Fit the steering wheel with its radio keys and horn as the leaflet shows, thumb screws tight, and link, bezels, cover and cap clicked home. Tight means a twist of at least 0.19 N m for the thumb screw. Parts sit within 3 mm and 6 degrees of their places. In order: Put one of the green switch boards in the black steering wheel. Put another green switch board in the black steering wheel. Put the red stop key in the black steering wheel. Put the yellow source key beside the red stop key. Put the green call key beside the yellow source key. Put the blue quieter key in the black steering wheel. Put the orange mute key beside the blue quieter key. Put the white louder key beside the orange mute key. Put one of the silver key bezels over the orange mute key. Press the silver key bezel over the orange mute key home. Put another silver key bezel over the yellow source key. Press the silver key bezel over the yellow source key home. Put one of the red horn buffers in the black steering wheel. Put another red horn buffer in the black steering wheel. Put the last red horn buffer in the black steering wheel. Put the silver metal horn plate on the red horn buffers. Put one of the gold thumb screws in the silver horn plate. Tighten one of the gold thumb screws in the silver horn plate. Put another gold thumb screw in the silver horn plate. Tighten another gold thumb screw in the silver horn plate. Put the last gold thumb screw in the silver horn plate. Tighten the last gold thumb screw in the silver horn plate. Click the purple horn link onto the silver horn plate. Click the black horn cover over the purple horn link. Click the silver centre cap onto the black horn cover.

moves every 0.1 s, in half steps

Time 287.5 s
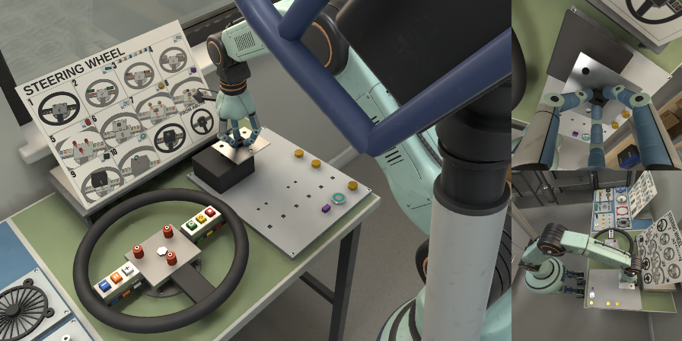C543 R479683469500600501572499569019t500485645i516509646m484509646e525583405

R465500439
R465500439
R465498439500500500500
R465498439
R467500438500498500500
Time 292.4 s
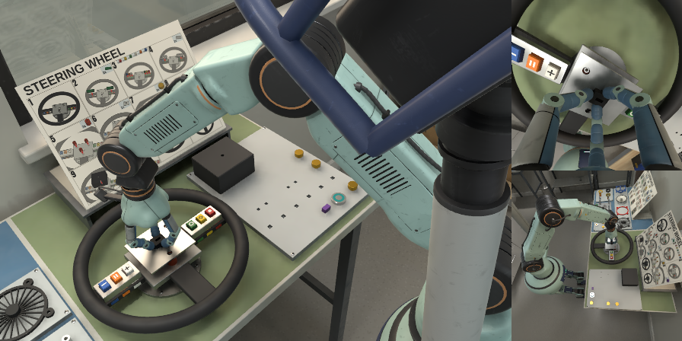C543 R439688398500600503571498571019t500485645i516510646m484510646e508578375

R500502500
hold
R500502500i480495490
R500502500
R500502500t500503499
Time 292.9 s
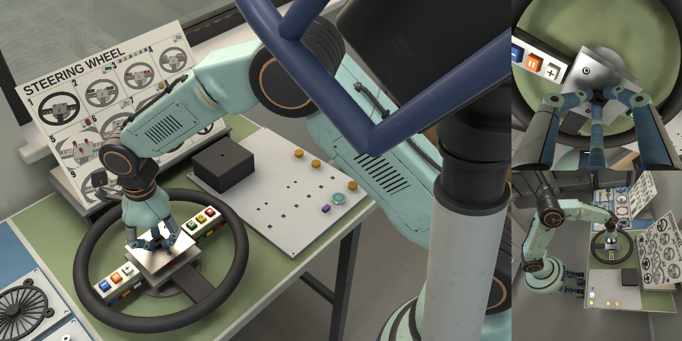C543 R439689398499600502571499571019t500485645i516510646m484510646e508578375

R500502500
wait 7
R500500500t500502499i489497496m510498496
Rt500500499i499500500m501500500
Rt500498500i502501500m498501500
Rt500496500i503502500m497502500
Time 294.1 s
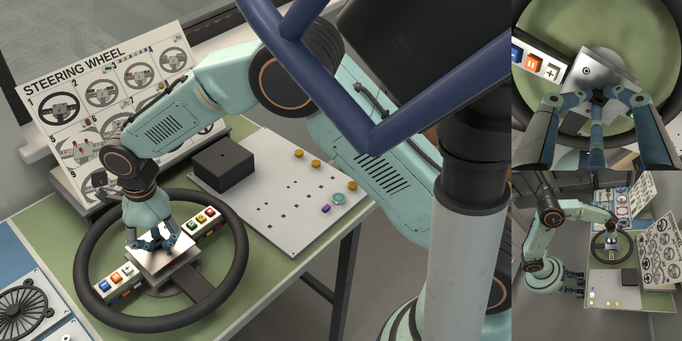C543 R439689398499600502571499571022t500484645i518510647m482510646e508578375

Rt500489501i507505500m493505500
Ri508505500m491505500
Ri505503500m495503501
Rt500496501i502500500
hold
R500502500t500499500i499499500
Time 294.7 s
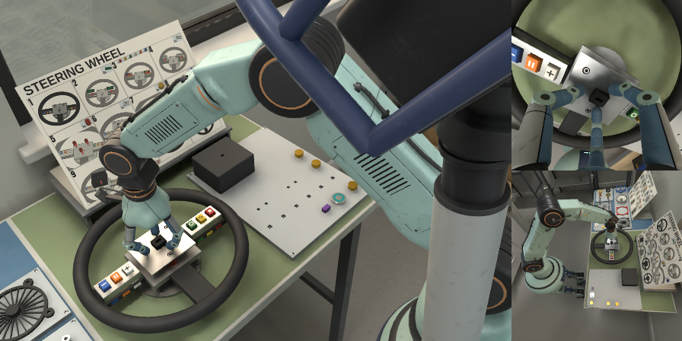C543 R439689398499600502571499571040t500472647i524514647m476514647e508578375

Rt500499500
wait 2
R500498500
R500492500
R500480500
R501472501
R508474509500494500500
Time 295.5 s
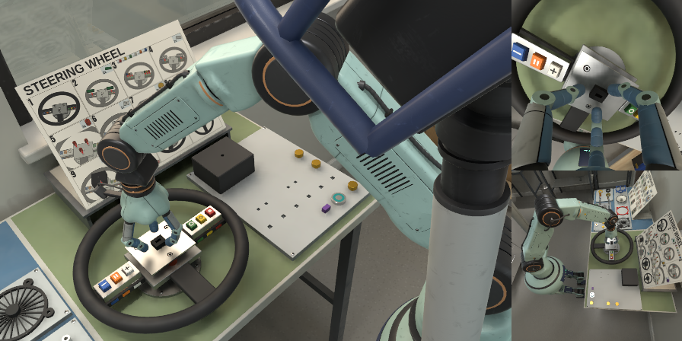C543 R439686399499600502571499571040t500472647i524514647m475514647e509576375

R516482518500484500500
R525492526500476500500
R530496532500470500500
R534498537501468499500
R535500538501468499500
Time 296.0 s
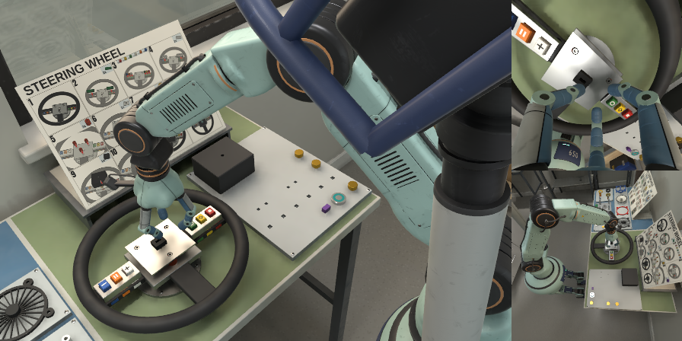C543 R446683406499600503553498585040t500472647i524514647m475514647e514573377

R535500538500466500500
R534500537500468500500
R535500538500468497500
R535500538500468497500
R535500538500466500500
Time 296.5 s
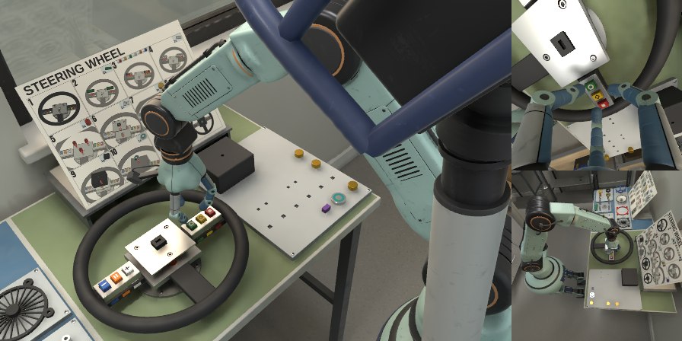C543 R455683416499600502524498597040t500472647i524514647m475514647e519571381

R534500537500466500500
R534500537501468499500
R534502539501468499500
R535502538500466500500
R535500538499466499500
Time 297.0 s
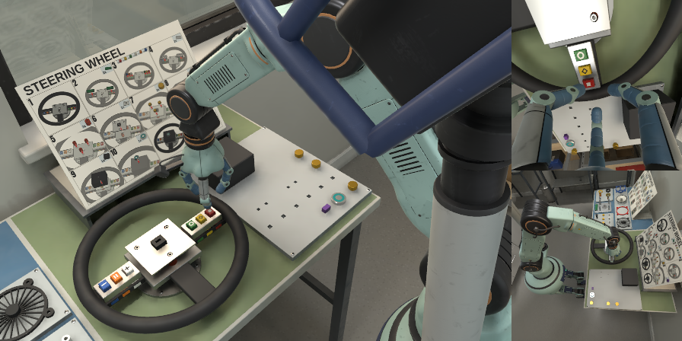C543 R465683427498600502492498600040t500472647i524514647m475514647e523570384

R535498538500468497500
R535500538501468499500
R534500537500466500500
R534500537500466500500
R535500538501466499500
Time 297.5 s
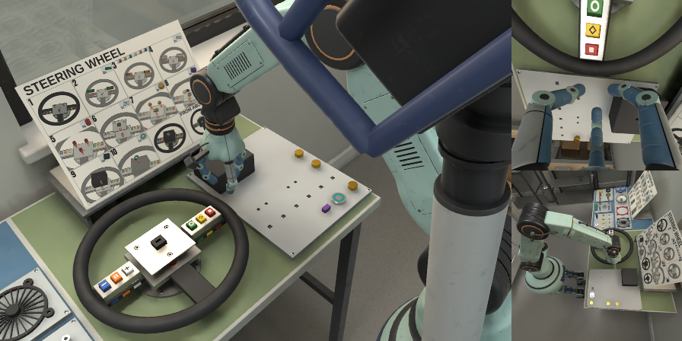C543 R474683437498600501462498593040t500472647i524514647m475514647e527570388

R537500540501468499500
R537500540501468499500
R535502538500468500500
R534502537499466499500
R535500538500466497500
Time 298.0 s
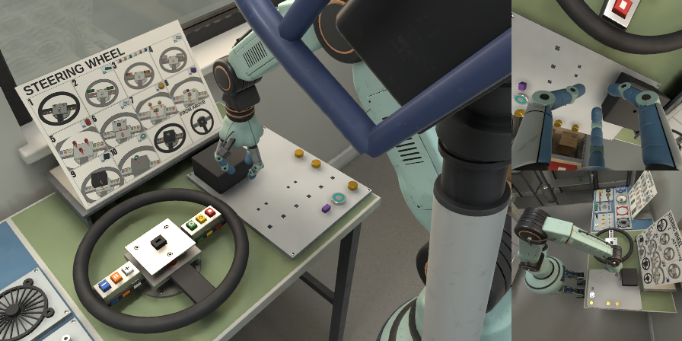C543 R484683447498600500435499576040t500472647i524514647m475514647e530570392

R534500537501468499500
R534500537500466500500
R534500537500466500500
R535500538501468499500
R535500538501468499500
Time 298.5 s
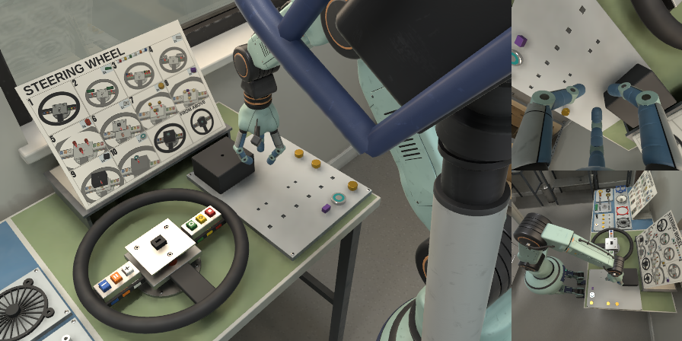C543 R493683457499600500415499553040t500472647i524514647m475514647e533572397

R534500537501468499500
R534502537500466500500
R534502537500466500500
R535500538501466499500
R535500538500468497500
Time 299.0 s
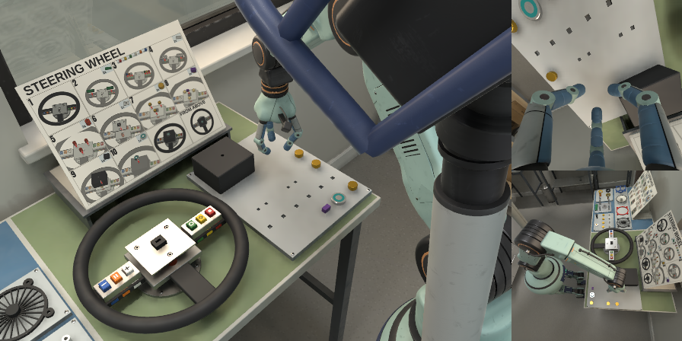C543 R502684466499600500404499526040t500472647i524514647m475514647e536574402

R533500538500468497500
R534500539501466499500
R533500538500468500500
R534506537500470500500
R530522532501476499500
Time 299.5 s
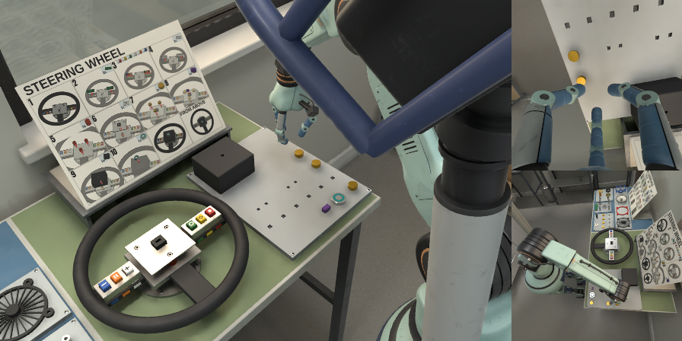C543 R512684478500600500400500493040t500472647i524514647m475514647e539577408

R526538528501482499500
R519552520
R515558516500498500500
R511552512
R508542509
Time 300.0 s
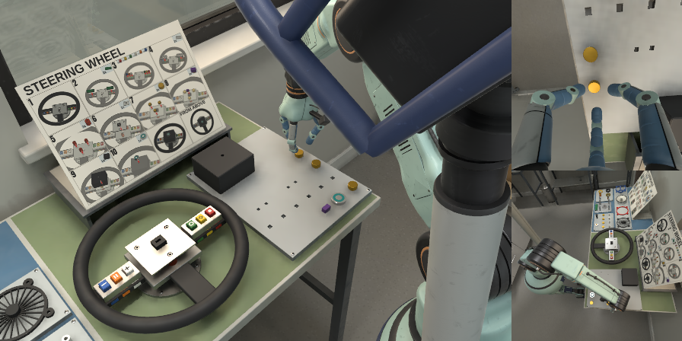C543 R517697483500600500401500485040t500472647i524514647m475514647e539585415

R504528504
R503516503
hold
hold
R500500500
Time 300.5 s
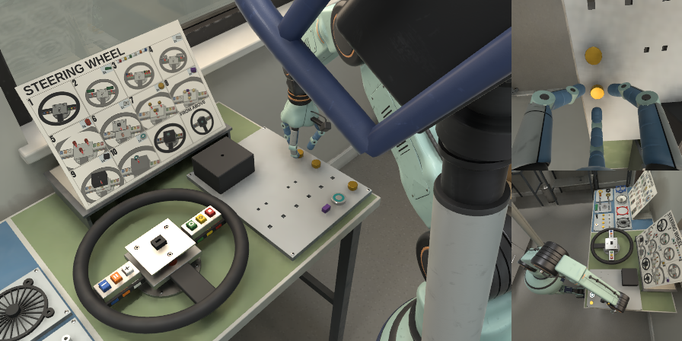C543 R518701484500600500401500485040t500472647i524514647m475514647e539587417

hold
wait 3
R500504500
R499508499
R499510499
R499512499
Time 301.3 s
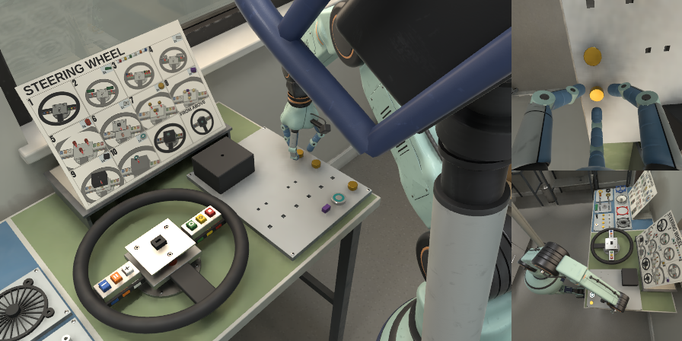C543 R518703484500600500401500485040t500472647i524514647m475514647e539588418

R500512500
R500510500
R500506500
R500504500
hold
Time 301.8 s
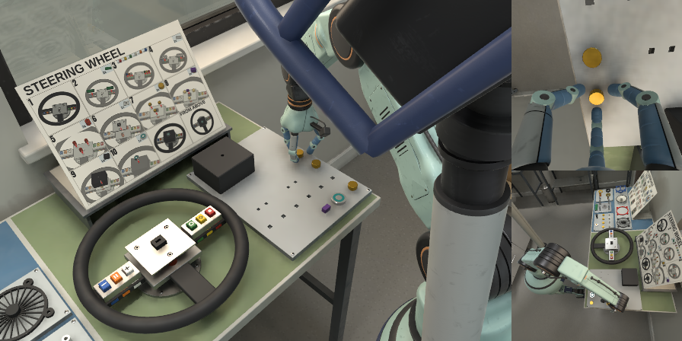C543 R518705484500600500401500485040t500472647i524514647m475514647e539589419

R500502500
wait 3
Rt500505500i495498500m505497500
hold
Rt500505500i495497500m505497500
Rt500505500i495497500m505497500
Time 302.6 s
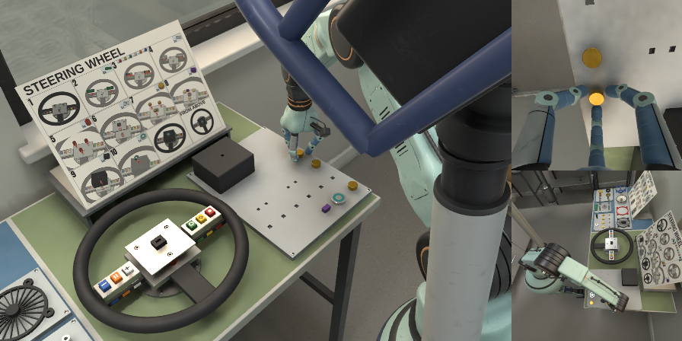C543 R518705484500600500401500485031t500477647i520512647m480512647e539589419

Rt500505500i496497500m505497500
Rt500505500i495497500m505497500
Rt500505500i495497500m505497500
Rt500501499i499499499m502499499
Rt500504498i495497497m506496497
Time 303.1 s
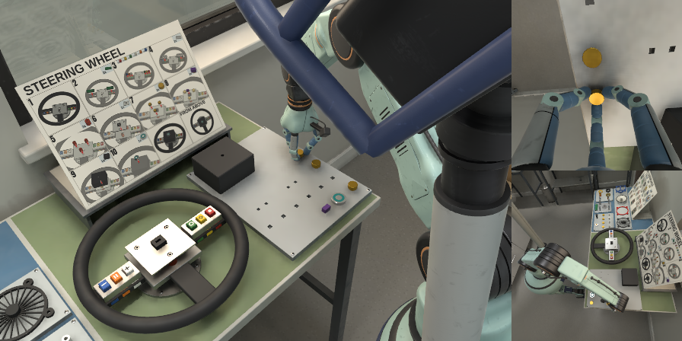C543 R518705484500600500401500485021t500481647i516509648m484509648e539589419

Rt500507496i491494494m510494494
Rt500509496i488493494m512493494
hold
hold
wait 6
R500498500
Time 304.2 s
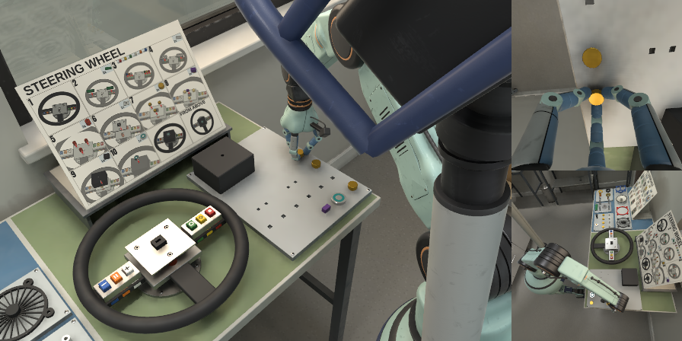C543 R518705484500600500401500485019t500482646i515508646m485508647e539589419

R500496500
R500492500
R500490500
R500488500
R500486500
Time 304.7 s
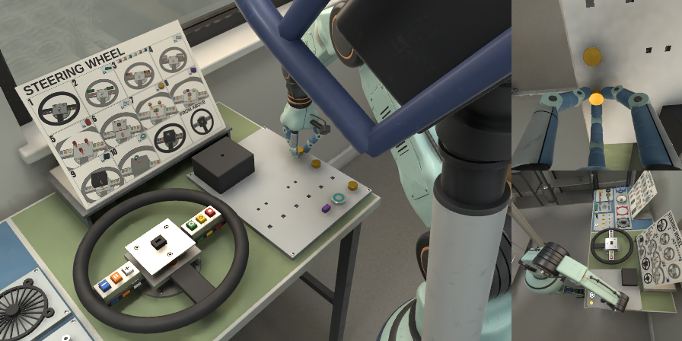C543 R518703484500600500401500485019t500482646i515508646m485508647e539588418

R500484500
R500484500
R500484500
R500486500
hold
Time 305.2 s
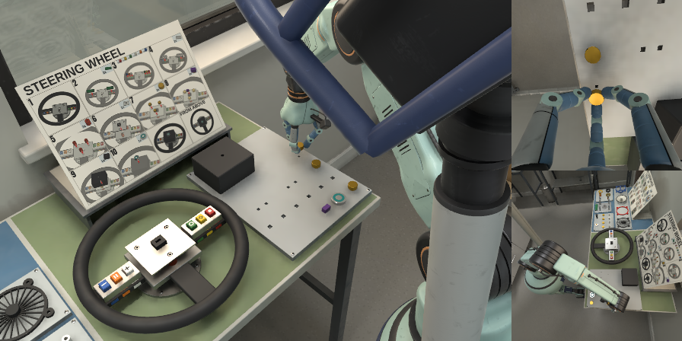C543 R518699484500600500401500485019t500482646i515508646m485508647e539586416

hold
hold
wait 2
R500494500
R499486499
R497476497
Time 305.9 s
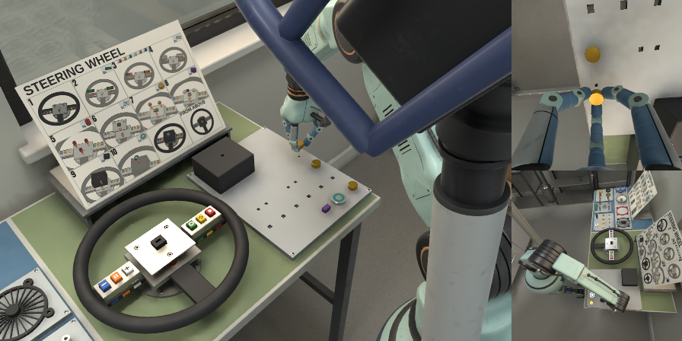C543 R517697483500600500401500485019t500482646i515508646m485508647e540585416

R496470496
R496460496
R495452494
R490446490500498500500
R485446484500496500500
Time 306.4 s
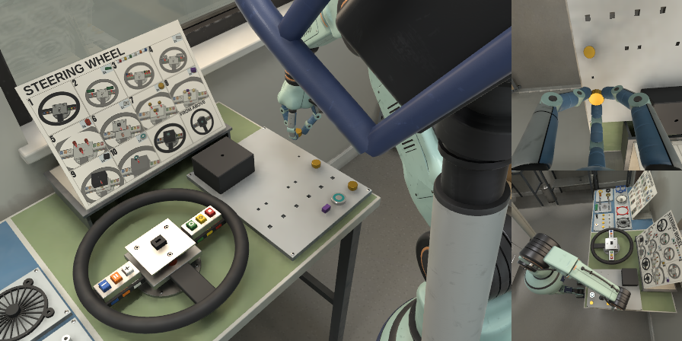C543 R516685481500600500401500484019t500482646i515508646m485508647e540579411

R474464475500484500500
R464482468500472500500
R460494463500468500500
R459496462500466500500
R459500459497466500500
